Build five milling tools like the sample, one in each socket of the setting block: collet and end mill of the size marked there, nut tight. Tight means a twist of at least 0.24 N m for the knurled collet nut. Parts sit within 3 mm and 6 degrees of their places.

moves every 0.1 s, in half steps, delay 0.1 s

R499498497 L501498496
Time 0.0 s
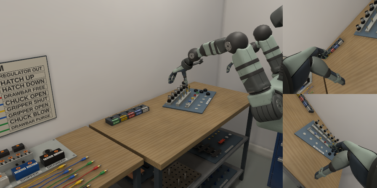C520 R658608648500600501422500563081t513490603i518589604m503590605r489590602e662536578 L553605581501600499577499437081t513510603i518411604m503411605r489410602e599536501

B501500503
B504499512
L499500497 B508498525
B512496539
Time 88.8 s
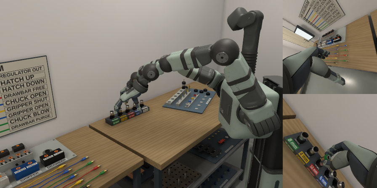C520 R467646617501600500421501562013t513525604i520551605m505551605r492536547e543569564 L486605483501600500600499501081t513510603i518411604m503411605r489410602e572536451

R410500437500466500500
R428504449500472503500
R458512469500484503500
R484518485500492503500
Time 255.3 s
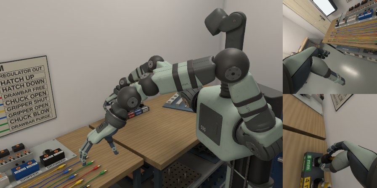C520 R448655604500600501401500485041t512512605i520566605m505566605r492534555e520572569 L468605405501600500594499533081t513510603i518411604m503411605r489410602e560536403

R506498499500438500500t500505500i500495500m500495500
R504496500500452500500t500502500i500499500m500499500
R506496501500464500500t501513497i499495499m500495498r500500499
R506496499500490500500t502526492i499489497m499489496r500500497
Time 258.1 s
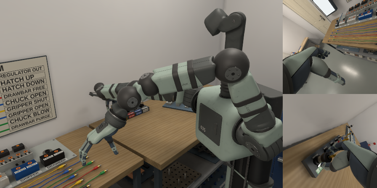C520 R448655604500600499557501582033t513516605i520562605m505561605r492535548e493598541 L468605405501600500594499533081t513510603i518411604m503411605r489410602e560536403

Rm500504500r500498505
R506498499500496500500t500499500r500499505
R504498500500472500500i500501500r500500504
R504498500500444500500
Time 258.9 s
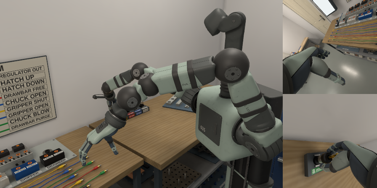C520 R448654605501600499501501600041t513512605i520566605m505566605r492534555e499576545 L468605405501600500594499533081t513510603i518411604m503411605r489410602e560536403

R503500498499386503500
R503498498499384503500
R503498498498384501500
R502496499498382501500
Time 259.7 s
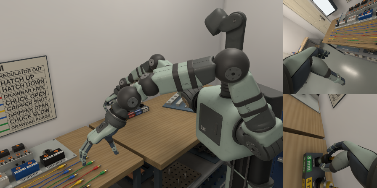C520 R448655604500600500400500492041t513512605i520566605m505566605r492534555e521570569 L468605405501600500594499533081t513510603i518411604m503411605r489410602e560536403

R506498501500432500500t500505500i500495500m500495500
R506496501500446500500t499500500i500495500m500495500
R506496501500458500500t500505499i500499499m500499499
R507498500500482500500t501517496i499494499m500494498r500500498
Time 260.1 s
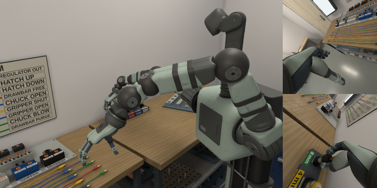C520 R448655604500600501415501447033t513515605i520560605m505560605r492534555e521588575 L468605405501600500594499533081t513510603i518411604m503411605r489410602e560536403

R505498497500510500500t502529491i499489497m499489496
R503496493500534500500t503530489i498486496m499487495r500500498
R503496493500548500500t503529489i498484495m499486495r500500498
R504494495500558500500t503526491i498485496r500500498
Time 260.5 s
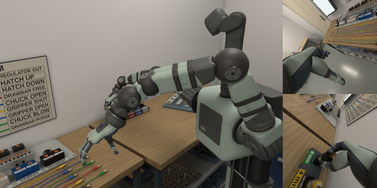C520 R448655605501600501408501460026t513520604i520559605m504558604r492534553e521584574 L468605405501600500594499533081t513510603i518411604m503411605r489410602e560536403

R502494496500576500500t503524492i499487497m501488496r500500498
R503496498500598500500t502522494i499489498m501490497r500500498
R504496500502612499500t502516496i499492498m501493498r500500498
R506496499502616499500t502511498i499495499m500495499r500500498
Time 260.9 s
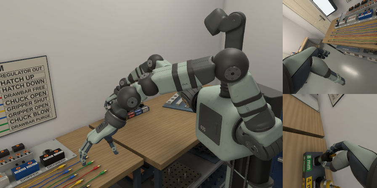C520 R448655605501600500401501514026t512520604i520559605m505558605r492534551e519570568 L468605405501600500594499533081t513510603i518411604m503411605r489410602e560536403

R503496498502616499500t502507498i499496499m500497499r500500498
R502496496501616497500t502505499i499497499m500498499r500501498
R501496497501618497500t501503500i499498500
R501496497503618498500t502506499i499496499m500496499r500501500
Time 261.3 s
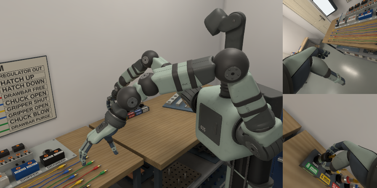C520 R448655605501600499444501583029t512519604i520560605m505560605r492535548e512562555 L468605405501600500594499533081t513510603i518411604m503411605r489410602e560536403

R502496496502612499500t502512498i499494499m500495499
R503498498502604499500t503513497i499494499m500495499r500501500
R503498498500596500500t503514497i499493499m500494498
R503500498500584500500t502511498r500500499
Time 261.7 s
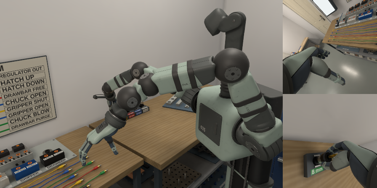C520 R448654605501600500518500598027t512519604i519559605m506558605r492536548e499574544 L468605405501600500594499533081t513510603i518411604m503411605r489410602e560536403

R505500497500570500500t501507499i500496499m500496499
R504500495500544500500t500502500i500499500m500499500
R506500494498520501500t501500500i500501500m500501500r500500501
Rt501500500i500501500m500501500
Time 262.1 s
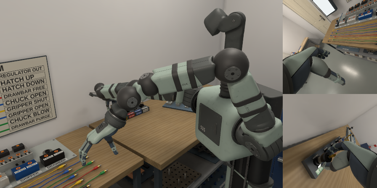C520 R448655605500600500556500583029t511518605i520559605m506559605r492536547e493597541 L468605405501600500594499533081t513510603i518411604m503411605r489410602e560536403

Rt501499500i500501500m500501500
Ri500502500m500501500
Rt501496500i500504500m500504500
Rt501495500i500505500m500507500r500499502
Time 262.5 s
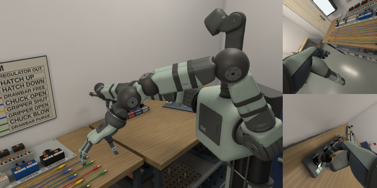C520 R448655604500600499557501582032t512516605i520561606m506561605r492536548e493598541 L468605405501600500594499533081t513510603i518411604m503411605r489410602e560536403

Rt500496500m500505500r500499504
Rr500498505
R504498500500486500500i500501500r500499504
R504498500500458500500r500499503
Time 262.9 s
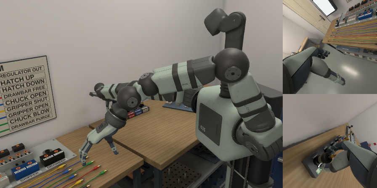C520 R448655605500600499556501583041t512512605i520566605m506566605r492534553e493598541 L468605405501600500594499533081t513510603i518411604m503411605r489410602e560536403

R505496497500434500500
R506494494500418500500
R504496495501412502500r500500501
R502496496501402502500e563416548
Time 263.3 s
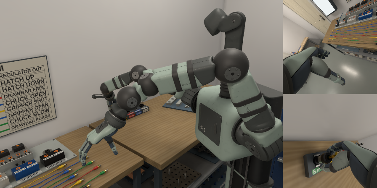C520 R448655605501600499511501599042t512512605i520566605m506566605r492533555e497579545 L468605405501600500594499533081t513510603i518411604m503411605r489410602e560536403

R501498497500392500500
R501498497498384501500
R503498498499382503500
R504498500499384503500
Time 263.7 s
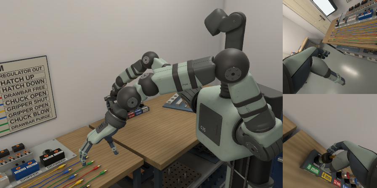C520 R448655604502600500437501578042t512512605i520566605m506566605r492533556e512564556 L468605405501600500594499533081t513510603i518411604m503411605r489410602e560536403

R504498500498382501500
R503498501498382501500
R503498501499380503500t500501500i500499500m500499500
R503498501501398502500t500505500i500495500m500496500
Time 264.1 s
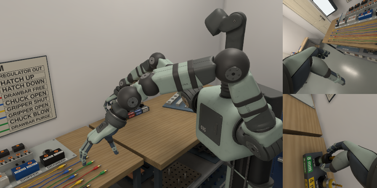C520 R448655604501600500400501504042t512512605i520566605m506566605r492533556e522568568 L468605405501600500594499533081t513510603i518411604m503411605r489410602e560536403

R506498501500422500500m500495500
R506498501500438500500t500505500i500495500m500495500
R506498501500450500500t500502500i500499500m499500500
R506498501500466500500t500511498i500496499m499497499r500500499
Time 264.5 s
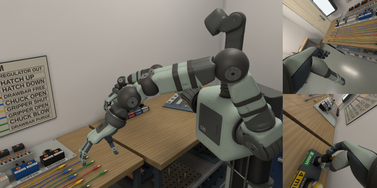C520 R448655604500600501413501450033t513515605i520560606m506561605r492533556e522586575 L468605405501600500594499533081t513510603i518411604m503411605r489410602e560536403

R506498499500496500500t502524493i499490497m499491497r500500497
R504496495500524500500t503533487i498485495m500485494
R503494493500544500500t502525491i498487496m500490496r500500497
R504494495500554500500i498485496m500488496
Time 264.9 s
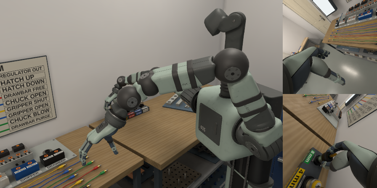C520 R448656605501600501412501452026t512521604i520560605m505559604r492534553e521590575 L468605405501600500594499533081t513510603i518411604m503411605r489410602e560536403

R505494497500568500500t503518495i499488497m500492498r500500498
R503494498500590500500t503512498i500492499m500495499r500500498
R503494498500608500500t503510498i499494499m500496499r500500498
R505494497502616499500t503508498i499495499m500497499r500500498e478436445
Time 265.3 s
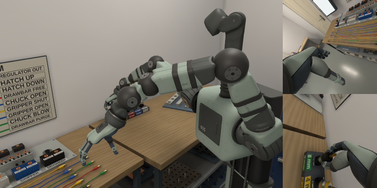C520 R448655605501600500400501505027t512519604i520559605m505559605r492534550e520572569 L468605405501600500594499533081t513510603i518411604m503411605r489410602e560536403

R503496498503618498500t503507499i499495499r500501498
R503496498503616498500t502506499i499495499m500497499
R502496499502616499500t502509498i499493498m500496499
R502496499502618499500t502511498r500501499
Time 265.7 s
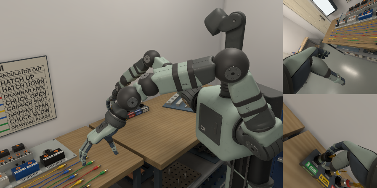C520 R448655605501600500437501578028t513519604i520560605m505559605r492534548e514562558 L468605405501600500594499533081t513510603i518411604m503411605r489410602e560536403

R502496499502616499500t502512498i499493499m500495499
R503496498502606499500i499493499
R503498498500596500500r499501499
R504498500500588500500t503509498i499494499m500497499
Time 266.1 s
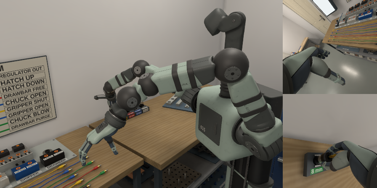C520 R448655605501600500510500599027t512519605i520559605m505559605r492535547e500573546 L468605405501600500594499533081t513510603i518411604m503411605r489410602e560536403

R504498500500578500500t502506499i499496499m500498499
R504500495500556500500t501503500i500498500m500499500
R503500493500530500500t500501500i500501500m500501500r501499501
R507498496t501500500
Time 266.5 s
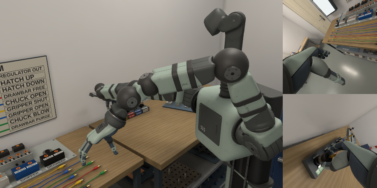C520 R448655605500600500555500584029t512518605i520559606m505559605r491536547e493597541 L468605405501600500594499533081t513510603i518411604m503411605r489410602e560536403

Rt501500500i500501500m500501500
Rt501499500i500501500m500501500
Rt500498500i500502500m500502500
Rt500494500i500505500m500505500r500500501
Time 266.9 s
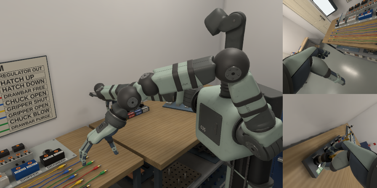C520 R448655604500600499557500582032t512517605i520561606m505561605r492535547e493600541 L468605405501600500594499533081t513510603i518411604m503411605r489410602e560536403

Rt500495500i500505500m500505500r500499504
Rr500499505
Rt500499500r500499505
R506496499r500500504
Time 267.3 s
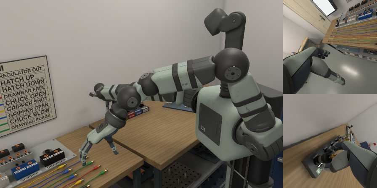C520 R448655604500600499557500582042t512512605i520566606m505566605r492534552e493600541 L468605405501600500594499533081t513510603i518411604m503411605r489410602e560536403

hold
R506498499t501501500
Rr500500501
R505498497500492500500
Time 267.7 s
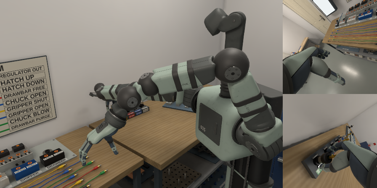C520 R448655605500600499557500582042t512512605i520566606m505566605r492534555e493600541 L468605405501600500594499533081t513510603i518411604m503411605r489410602e560536403

R504498500498468501500
R504496500498444501500
R507494496500428500500e533378531
R503494493503418501500
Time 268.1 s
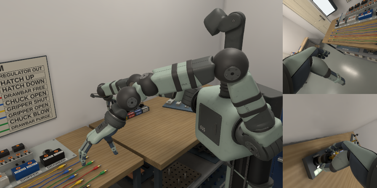C520 R448655605501600498533501594041t513512605i520566606m505566605r492534555e494590542 L468605405501600500594499533081t513510603i518411604m503411605r489410602e560536403

R503496493501408502500
R502496496501396502500
R503498498499388503500
R503498498498384501500
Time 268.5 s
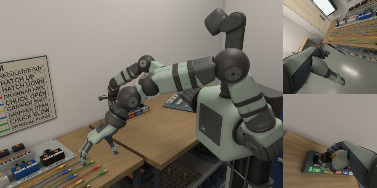C520 R448655605501600500465500594041t513512605i520566606m505566605r492534555e507568554 L468605405501600500594499533081t513510603i518411604m503411605r489410602e560536403

R503498498498380501500
R502498499499382503500
R503498501499380503500
R501498502499382503500
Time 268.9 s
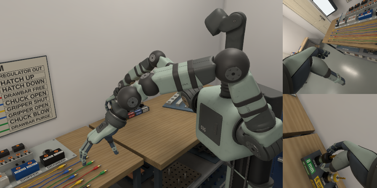C520 R448655604501600500407501536041t513512605i520566606m505566605r492534555e522565566 L468605405501600500594499533081t513510603i518411604m503411605r489410602e560536403

R503498501499390503500t500503500i500496500m500497500e494584536
R506500501500408500500t500505500i500494500m500495500
R507498500502426499500t500505500i500494500m500495500
R506496499500444500500t500502500i500496500m500495500
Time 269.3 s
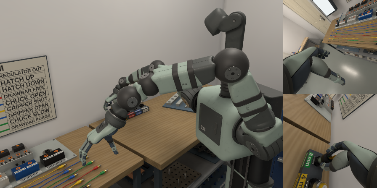C520 R448655604500600501407501464035t513515605i520562606m505563605r492534555e522579574 L468605405501600500594499533081t513510603i518411604m503411605r489410602e560536403

R506496499501458502500t500510498i499496499m500497499r500500499
R506496501500482500500t501522494i499491497m500492497r500500497
R503496498500510500500t501522494i499491497
R503496493500534500500t500515496i499492498m500494498r500500498
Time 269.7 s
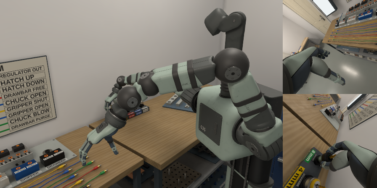C520 R448655605500600501417501444027t514519604i520559605m505560605r492534553e521592576 L468605405501600500594499533081t513510603i518411604m503411605r489410602e560536403

R504496495500550500500t500517496i499490498m499491498r500500498
R505496497500560500500t501516496r500500498
R503496498500580500500i499491498m500492498r500500498
R504496500500602500500t502513497i499494499m500495498r500500498
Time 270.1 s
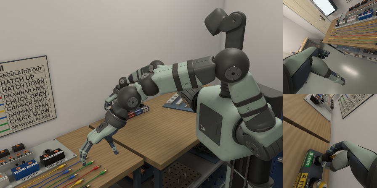C520 R448655604501600501403501478027t512519604i520557605m505559605r492534551e521579573 L468605405501600500594499533081t513510603i518411604m503411605r489410602e560536403

R504496500502614499500t502511498i499495499m500496499r500500498e486426447
R504496500502616499500t502508498i499496499m500497499r500500498
R504496500502614499500t502507499i499496499r500501498
R504496500501616497500t502506499i499496499
